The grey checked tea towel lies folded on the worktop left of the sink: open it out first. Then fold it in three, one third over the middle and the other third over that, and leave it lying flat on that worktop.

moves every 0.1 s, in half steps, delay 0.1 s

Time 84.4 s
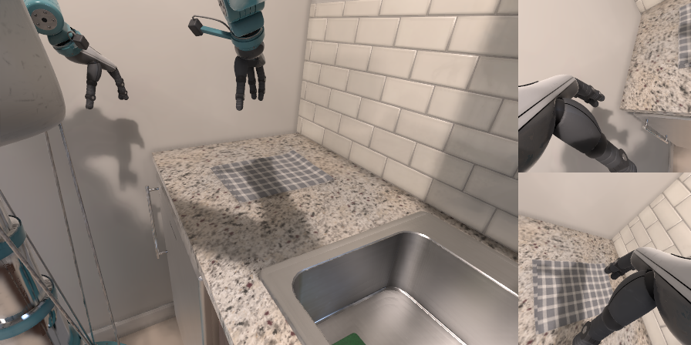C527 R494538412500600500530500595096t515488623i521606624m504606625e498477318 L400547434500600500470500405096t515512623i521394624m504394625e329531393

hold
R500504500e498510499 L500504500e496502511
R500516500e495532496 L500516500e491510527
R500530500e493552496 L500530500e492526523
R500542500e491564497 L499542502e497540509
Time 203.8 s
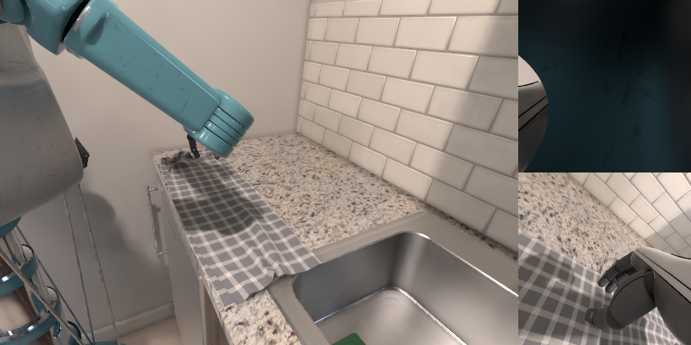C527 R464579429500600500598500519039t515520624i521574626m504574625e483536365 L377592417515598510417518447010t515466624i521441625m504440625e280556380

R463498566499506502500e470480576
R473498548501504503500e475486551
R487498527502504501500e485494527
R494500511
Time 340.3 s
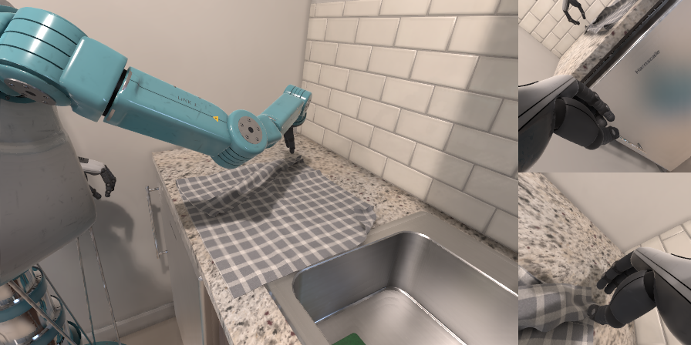C527 R529587467519598510494491599030t515525624i521570625m505571625e490550376 L385617429516598507410518459010t515466624i521441625m504440625e287583392

R502498494499506504500
hold
hold
R500500500
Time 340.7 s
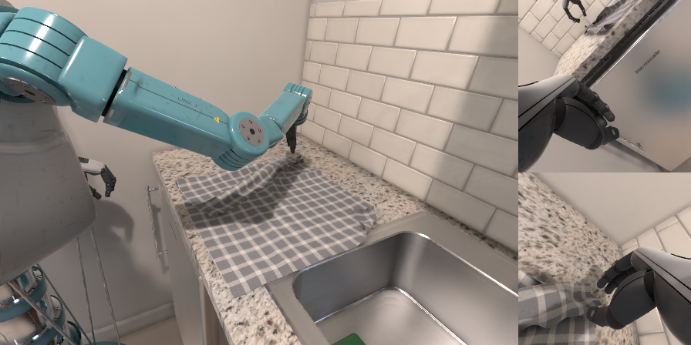C527 R529586465517598509500491600033t515523624i521570625m505571625e490550374 L385617429516598507410518459010t515466624i521441625m504440625e287583392

Rt500496500i500503500m500503500
R501502503501494496500t500492500i500508500m500507500
R501506503500486494500
R503510505499478489500
R504514506500472487500
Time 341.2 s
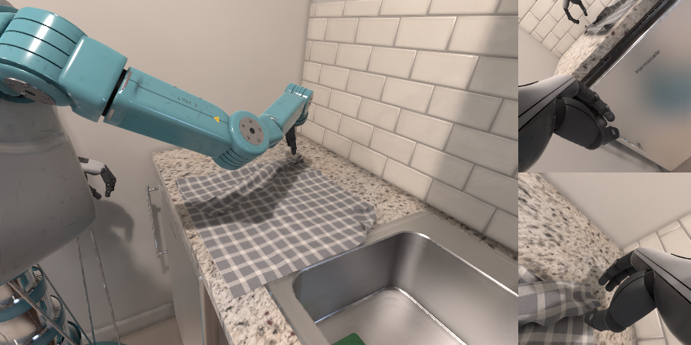C527 R530587465519598510493491599046t515517624i521578625m504578625e490550375 L385617429516598507410518459010t515466624i521441625m504440625e287583392

R504514506501468485500
R503514505501468485500
R503514505500468487500
R503514505500468487500
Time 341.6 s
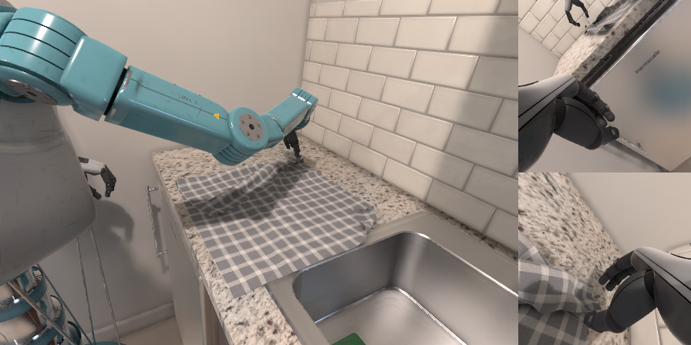C527 R531590467527595516470493595048t515516624i521578625m504578625e490548377 L385617429516598507410518459010t515466624i521441625m504440625e287583392

R504518506502470488500
R503522505502476488500
R501526503501482490500
R502526501502488494500
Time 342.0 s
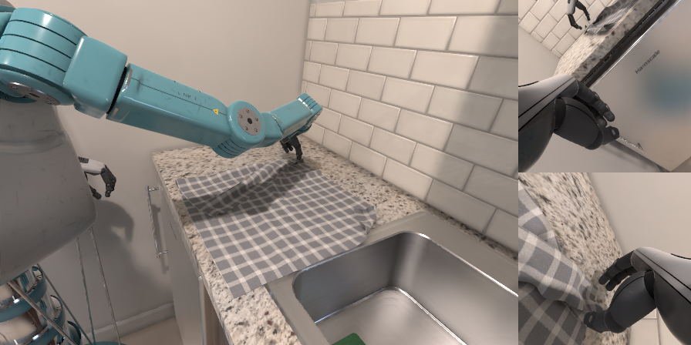C527 R531594468531592522451495587048t515516624i521578625m504578625e489546381 L385617429516598507410518459010t515466624i521441625m504440625e287583392

R503526499501494496500
R501524498501496496500
R500516500
hold
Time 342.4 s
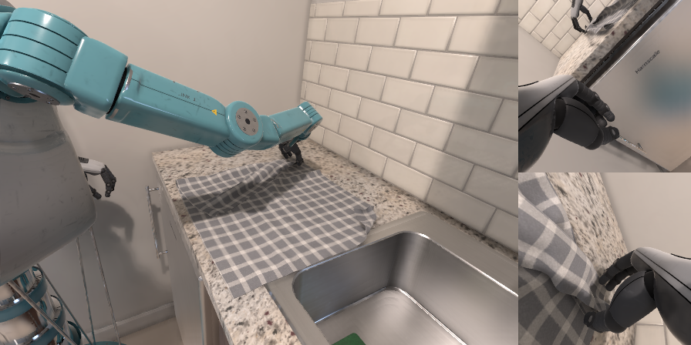C527 R532599468532591525447496585048t515516624i521578625m504578625e487547383 L385617429516598507410518459010t515466624i521441625m504440625e287583392

R500500500
hold
hold
R502502501t500503500i500497500m500497500
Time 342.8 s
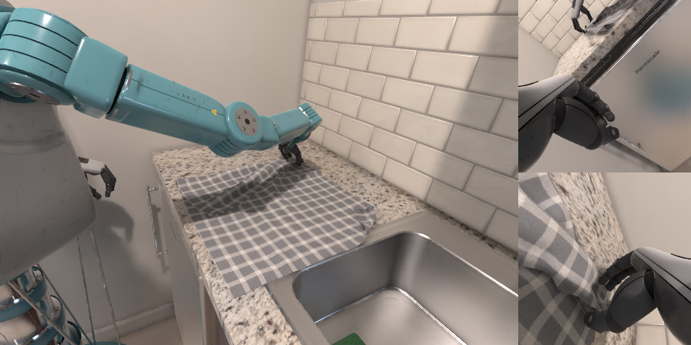C527 R532599468533591525447496585048t515516624i521578625m504578625e487547383 L385617429516598507410518459010t515466624i521441625m504440625e287583392

R502504501t500505500i500495500m500495500
R499502502i500495500
Rt500504500i500495500m500495500
R497502501t500504500i500495500m500495500
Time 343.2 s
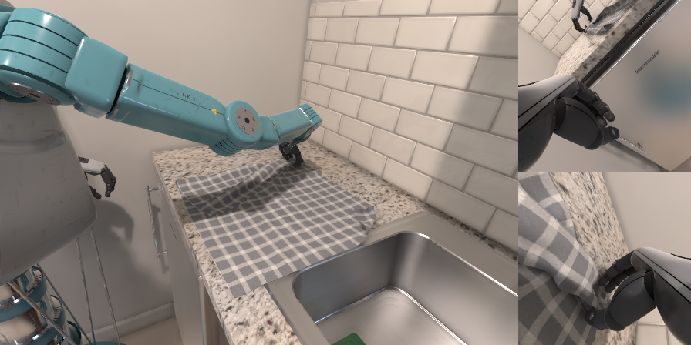C527 R532600468533591525447496585040t515519624i521574625m505574625e487547384 L385617429516598507410518459010t515466624i521441625m504440625e287583392

Ri500495500m500495500
R499500502t500503500i500495500m500495500
R499500504t500504500i500495500m500495500
Ri500495500m500495500
